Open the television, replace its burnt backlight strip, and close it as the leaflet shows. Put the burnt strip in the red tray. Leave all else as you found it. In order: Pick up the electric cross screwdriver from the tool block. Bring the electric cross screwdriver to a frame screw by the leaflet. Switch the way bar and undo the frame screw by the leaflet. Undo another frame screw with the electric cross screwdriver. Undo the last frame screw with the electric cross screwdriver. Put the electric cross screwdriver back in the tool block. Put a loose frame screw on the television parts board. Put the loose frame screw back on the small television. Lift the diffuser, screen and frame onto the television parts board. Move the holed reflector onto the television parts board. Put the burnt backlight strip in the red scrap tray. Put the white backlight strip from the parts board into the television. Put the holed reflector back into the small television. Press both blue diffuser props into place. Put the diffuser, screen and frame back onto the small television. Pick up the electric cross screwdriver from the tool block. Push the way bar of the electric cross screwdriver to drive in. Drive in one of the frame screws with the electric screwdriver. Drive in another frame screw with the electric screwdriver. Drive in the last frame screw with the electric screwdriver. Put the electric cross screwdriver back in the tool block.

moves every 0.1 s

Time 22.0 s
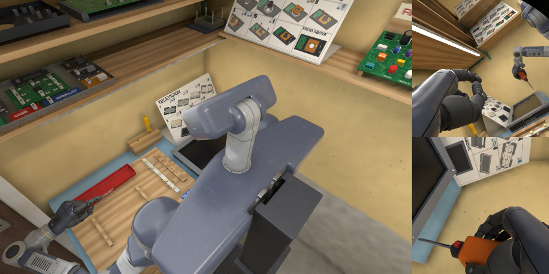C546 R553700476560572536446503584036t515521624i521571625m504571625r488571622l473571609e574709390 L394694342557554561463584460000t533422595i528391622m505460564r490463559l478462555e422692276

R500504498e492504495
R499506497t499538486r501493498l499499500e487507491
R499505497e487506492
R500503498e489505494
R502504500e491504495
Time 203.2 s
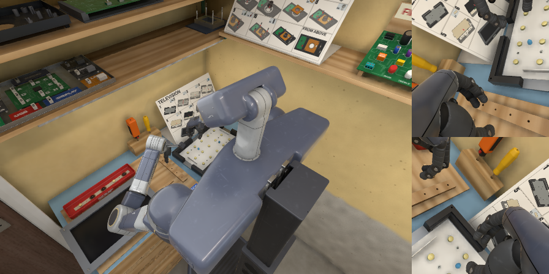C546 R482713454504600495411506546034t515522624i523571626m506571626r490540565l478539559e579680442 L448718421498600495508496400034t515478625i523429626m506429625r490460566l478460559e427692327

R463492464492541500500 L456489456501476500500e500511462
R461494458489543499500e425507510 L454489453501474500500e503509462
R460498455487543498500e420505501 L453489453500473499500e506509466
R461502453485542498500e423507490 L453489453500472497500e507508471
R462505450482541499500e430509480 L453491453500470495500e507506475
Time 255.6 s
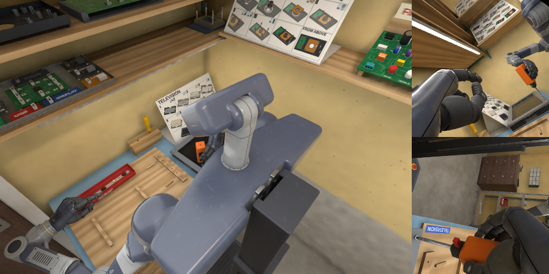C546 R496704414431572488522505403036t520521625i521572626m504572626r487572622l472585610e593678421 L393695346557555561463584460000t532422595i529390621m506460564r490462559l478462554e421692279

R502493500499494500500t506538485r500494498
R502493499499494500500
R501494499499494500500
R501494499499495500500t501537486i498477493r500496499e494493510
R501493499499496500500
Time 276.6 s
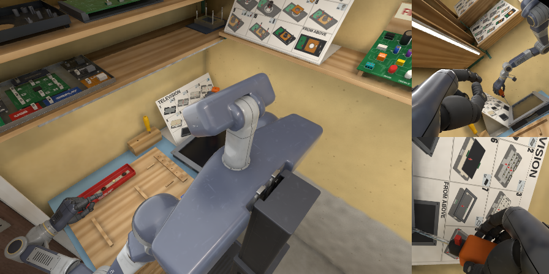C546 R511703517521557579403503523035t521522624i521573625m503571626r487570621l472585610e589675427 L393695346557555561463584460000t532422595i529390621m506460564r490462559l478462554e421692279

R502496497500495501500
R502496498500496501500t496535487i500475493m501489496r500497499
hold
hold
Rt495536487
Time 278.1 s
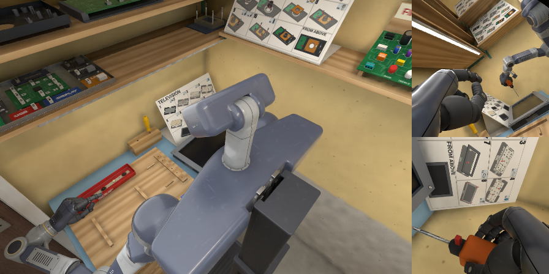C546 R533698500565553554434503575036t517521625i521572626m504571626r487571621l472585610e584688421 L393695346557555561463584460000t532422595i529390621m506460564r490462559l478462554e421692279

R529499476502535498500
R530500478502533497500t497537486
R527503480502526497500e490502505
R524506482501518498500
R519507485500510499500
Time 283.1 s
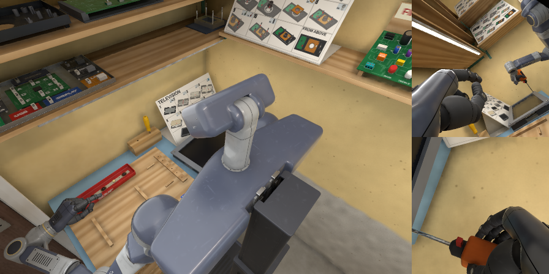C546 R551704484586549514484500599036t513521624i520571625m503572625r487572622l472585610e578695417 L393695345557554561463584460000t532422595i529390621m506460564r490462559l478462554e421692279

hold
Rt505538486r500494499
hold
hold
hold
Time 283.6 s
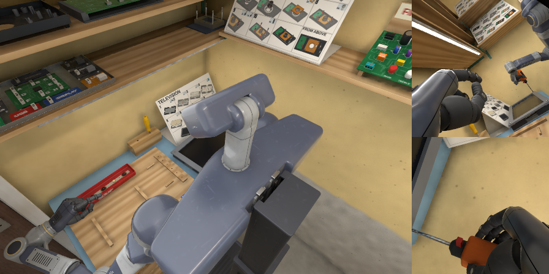C546 R551705484586549514484500599036t513521624i520571625m503572625r487572622l472585610e578695417 L393695345557554561463584460000t532422595i529390621m506460564r490462559l478462554e421692279

hold
hold
hold
Rt506538486m501488496
hold
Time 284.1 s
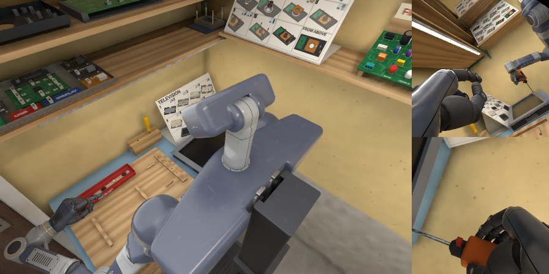C546 R551705484586549514484501599036t513521624i520571625m503572625r487572622l472585610e578695417 L393695345557554561463584460000t532422595i529390621m506460564r490462559l478462554e421692279

hold
R502506499
hold
hold
R502506500
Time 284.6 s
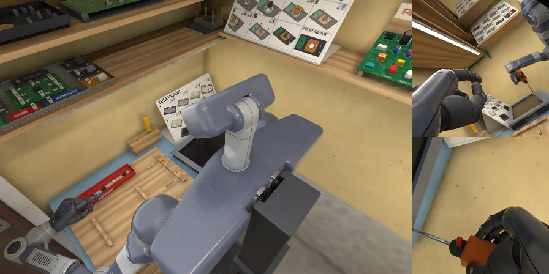C546 R551705484586549514484501599036t514521624i520571625m503572625r487572622l472585610e578695417 L393695345557554561463584460000t532422595i529390621m506460564r490462559l478462554e421692279

hold
R502506500
hold
R502506500
hold
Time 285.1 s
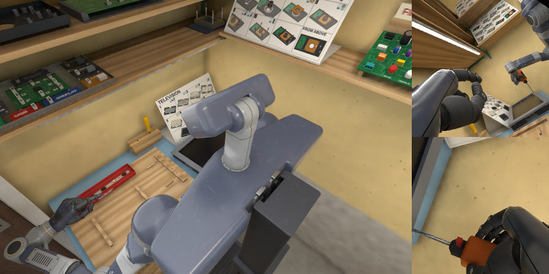C546 R551705484586549514484501599036t514520624i520571625m503572625r487572622l472585610e578695416 L393695345557554561463584460000t532422595i529390621m506460564r490462559l478462554e421692279

R502506500
hold
Rt507539486i500480494
hold
R503506500
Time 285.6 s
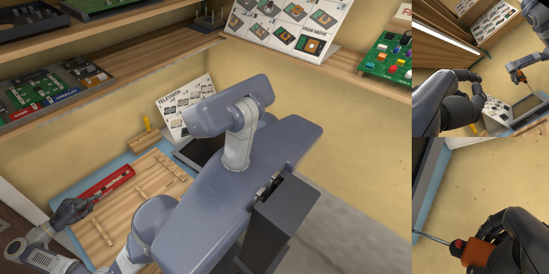C546 R550705484586549515482500598036t512518625i521569624m503570624r487571621l472585610e579696416 L392695345557554561463584460000t532422595i529390621m506460564r490462559l478462554e421692279

Rt509541485i500483496m501491498
hold
R503504500499501500500
R504500498498496500500t511542485
R504495496498490500500
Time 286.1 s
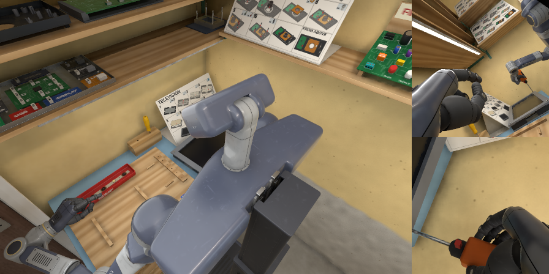C546 R550705484585549519477501597036t514519625i521569625m504570624r487571622l472585610e581696415 L392695345557554561463584460000t532422595i529390621m506460564r490462559l478462554e421692279

R504494496499489501500
R504495496500490500500
R503495497501491500500t504539485i499480494m500489497r500494498
R502495498501492500500
R501497498501493500500t502538486i498478493m500489496
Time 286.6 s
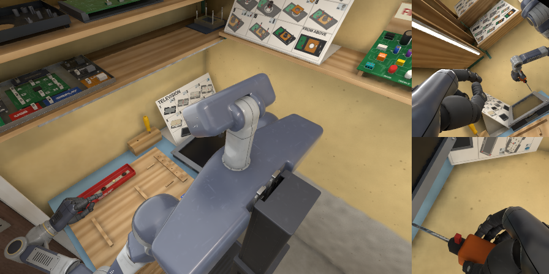C546 R552703483580550535459502591035t521521624i522572626m504571625r487569621l472585610e589695407 L393695346557555561463584460000t532422595i529390621m506460564r490462559l478462554e421692279

R501498497501494500500
R501496497500494500500t498537486i499477493
R501496497500495500500
R501497498
Rt497537486
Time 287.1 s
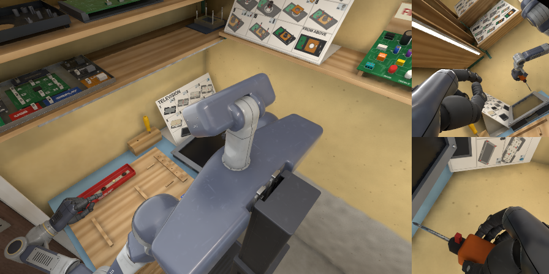C546 R552702482576549542451502587035t521521624i521572626m504571625r487569621l472585610e592693403 L393695346557555561463584460000t532422595i529390621m506460564r490462559l478462554e421692279

hold
Rt496537486
R500498499
R500495499
R498491498t496537486r501496499
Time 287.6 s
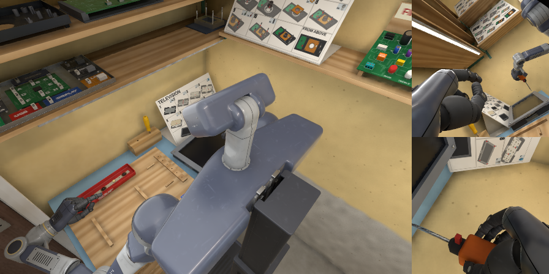C546 R551701482576549542451502587035t519521624i521572626m504571625r487570621l472585610e592693404 L393695346557555561463584460000t532422595i529390621m506460564r490462559l478462554e421692279

R490486496500499500500
R479483492500497500500e490497520
R465484483500491500500e489498520
R455487475500484500500e489500515
R450491469500479500500e490500511
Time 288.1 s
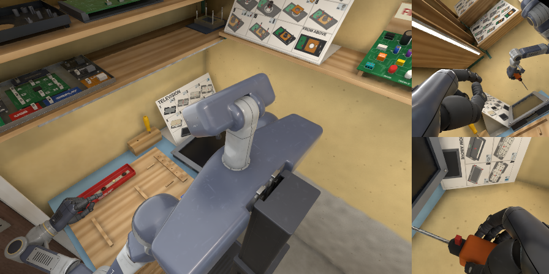C546 R536694476569550552439502579036t517521624i522572626m504572625r487571621l472585610e588692412 L393695346557555561463584460000t532422595i529390621m506460564r490462559l478462554e421692279

R448494467500476499500e491500510
R449496466500475499500e490500511
R450497466500475500500e489500513
R450497466500475500500e486499514
R449497467500475500500e483499516
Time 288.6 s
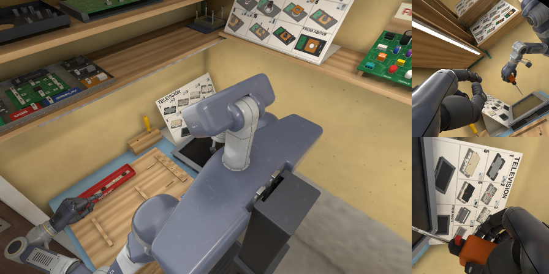C546 R507692459539549578410503544036t517521624i522572626m504572625r487571621l472585610e582692418 L393695346557555561463584460000t532422595i529390621m506460564r490462559l478462554e421692279

R449497468500475500500t497537486
R450498470500475500500
R450498471500475500500
R449497474500475500500
R447496480500475500500
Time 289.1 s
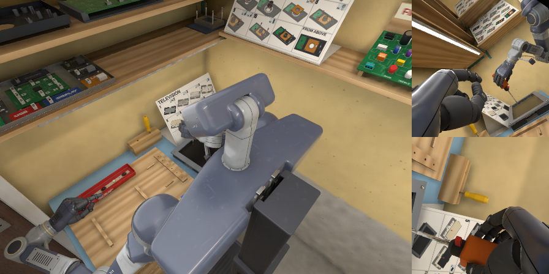C546 R477691444500549587400503498036t514521624i522572625m504572625r487572622l472585610e570691427 L393695346557555561463584460000t532422595i529390621m506460564r490462559l478462554e421692279

R445496487500476500500
R443497496500478500500e474481525
R442498504500479501500e475476525
R443500512500481501500t501537487e476474522
R444501519500483501500e475472520
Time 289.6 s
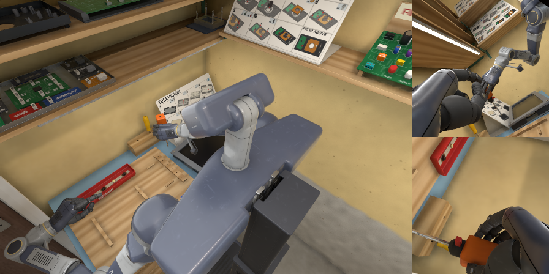C546 R444691442466549580409504459036t514521624i522571625m504572625r487572622l472585610e555681440 L393695346557555561463584460000t532422595i529390621m506460564r490462559l478462554e421692279

R445500523499484501500e473468520
R446499524499485501500e469463519
R447498525500486501500e465456517
R450499525500487501500e463449513
R460500523500490502500e466454507
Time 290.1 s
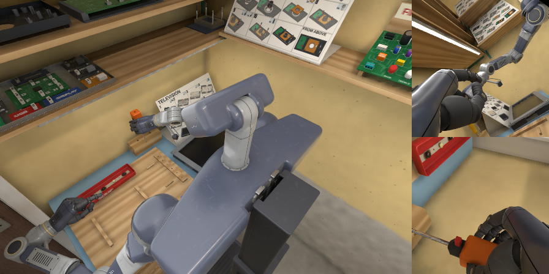C546 R413693454446551567424504435036t514521624i522571625m504572625r487572622l472585610e537659449 L393695346557555561463584460000t532422595i529390621m506460564r490462559l478462554e421692278

R470500520500494502500t502538486e469465501
R480502518e477481498
R487503516e484498496
R494503511501500501500e491504497
R499500505t503537486e496501499
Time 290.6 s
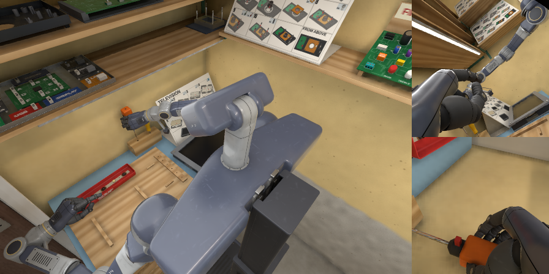C546 R401695462441550564428504431036t514521624i522571625m504572625r487572622l472585610e526651448 L392695346557555561463584460000t532422595i529390621m506460564r490462559l478462554e421692278

R502499501500500501500e498500500
hold
hold
hold
hold
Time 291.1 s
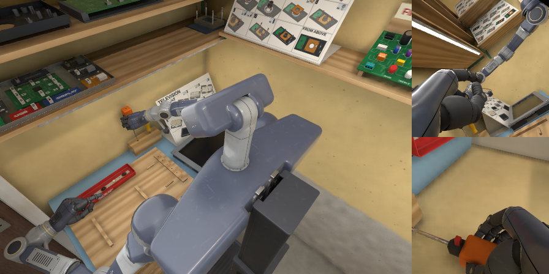C546 R401695462441549564428503431036t515521624i522571625m504572625r487572622l472585610e526651448 L393695346557555561463584460000t532422595i529390621m506460564r490462559l478462554e421692278

R504505500500500501500
R505511501500500502500
R505514501
R503515499t503537487
R501518499
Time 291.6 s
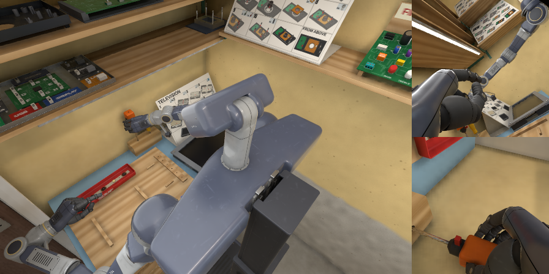C546 R402703463440548564428502431036t515521624i522571625m504572625r487572622l472585610e527656448 L393695346557555561463584460000t532422595i529390621m506460564r490462559l478462554e421692278

R501521499
R502521499
R502520499t502529491i499483495m500492497r501496499
R502515499t500510498i499494499m500497499r500499500
R503509499t500499500i500501500m500501500r500501500l500501500
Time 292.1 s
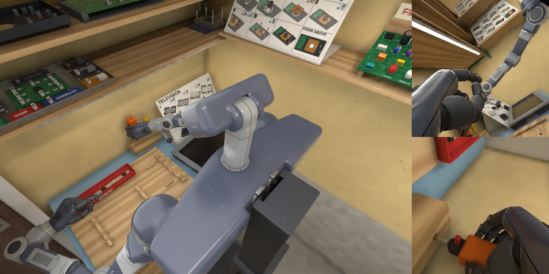C546 R402713463440548564428502431037t516520624i522572625m504572625r487572622l472585610e526666445 L393695346557555561463584460000t532422595i529390621m506460564r490462559l478462554e421692278

R502503499t500498500i500502500m500502500r500502500
Rt499497500i500503500m500504500r500504500l500501500
Rt499497500i500504500m500504500r500505500l500504499
Rt499489500i500511500m500511500r500511500l500511496
Rt500489500i500511500m500511500r500512500l500512495
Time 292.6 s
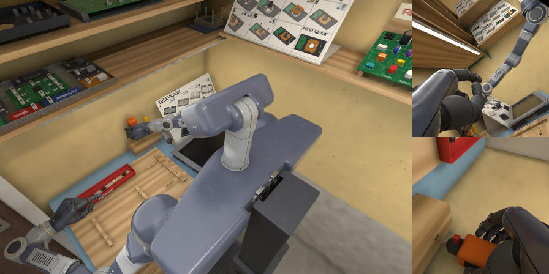C546 R402714463440548564428502431054t515512625i522581626m504581625r487581622l472593608e526667445 L393695346557555561463584460000t532422595i529390621m506460564r490462559l478462554e421692278

Rt500492500l500508497
Rl500502499
R503499498i499501500l500497501
R507494493l500495502
R513488486l500496502
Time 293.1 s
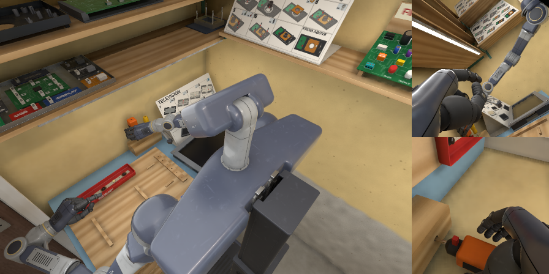C546 R404712462440548564428502431065t515506625i521586626m504586625r487587622l472595607e527664446 L392695346557554561463584460000t532422595i529390621m506460564r490462559l478462554e421692278

R519481479t500501500l500496502
R523478476l501495502
R523476478500500500500
R519478480
R514484485l500499500
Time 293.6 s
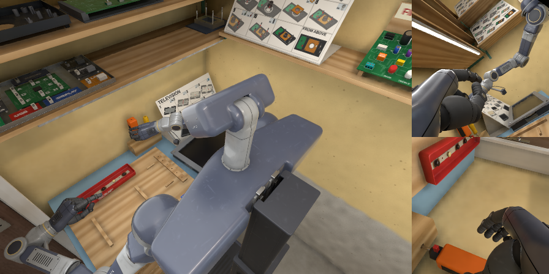C546 R414701450440548563428502431064t515507625i521586626m504586625r487587622l473589609e540674444 L393695345557554561463584460000t532422595i529390621m506460564r490462559l478462554e421692278

R509490490
R505496495
hold
R502499500
hold
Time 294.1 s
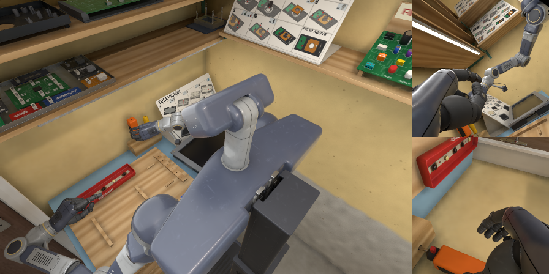C546 R416699448440549564428502431064t515507625i521586626m504586625r487587622l473589609e542675444 L393695346557555561463584460000t532422595i529390621m506460564r490462559l478462554e421692278

hold
Lt500506508i498501501m500501504r500501501
Lt497528524i496502502m500500523r500505511l501502504
Lt491557531i494503502m499474552r499491545l501502528
Lt485578521i494504502m498441555r497454561l498478551
Lt486561507m499442536r498435550l492440545
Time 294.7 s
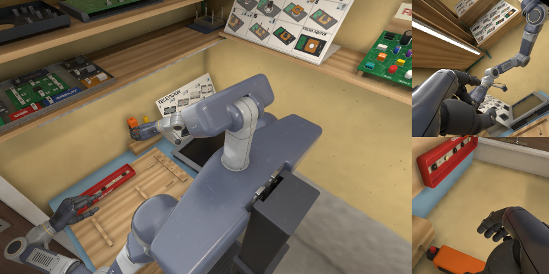C546 R416699448440549564428502431064t515507625i521586626m504586625r487587622l473589609e542675444 L393695346557555561463584460041t525473626i523393624m505439615r489456603l479465583e421692278

Lt490539497m500461511r498439519l493436522
Lt496517496m500480500l497454498
Lr500486497l500484494
Lr500495499l500492496
Ll500496498
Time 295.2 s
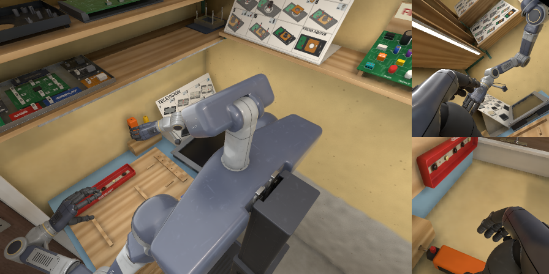C546 R416699448440549564428502431064t515507625i521586626m504586625r487587622l473589609e542675444 L393695346557555561463584460096t516512623i522394624m504394625r487394622l472398604e421692278

hold
hold
hold
hold
hold
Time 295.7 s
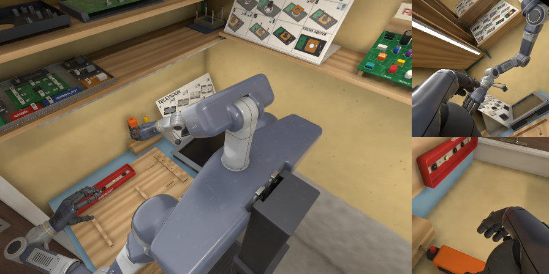C546 R416699448440549564428502431064t515507625i521586626m504586625r487587622l473589609e542675444 L393695346557555561463584460096t516513623i522394624m504393625r487393622l472396602e421692278

hold
hold
hold
hold
hold
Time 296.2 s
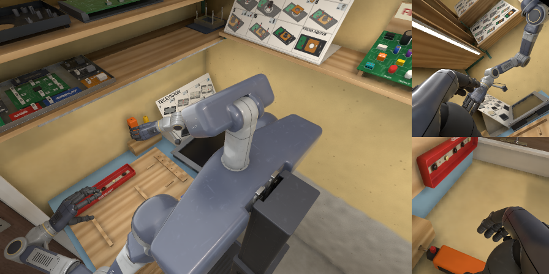C546 R416699448440549564428502431064t515507625i521586626m504586625r487587622l473589609e542675444 L393695346557555561463584460096t516513623i522394624m504393625r487393622l472396602e421692278

done
